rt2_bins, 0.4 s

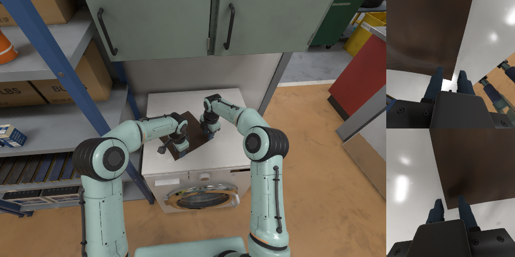R 531 -131 42, 2 3 -100, 86 50 3, 30. L 445 15 43, 3 0 -100, -87 -50 -3, 30. Camera 29 -7 767, 60 -6 -80, -10 -100 0

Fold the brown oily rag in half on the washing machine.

0 127 128 119 128 128 128 174 128 128 119 128 128 128 174
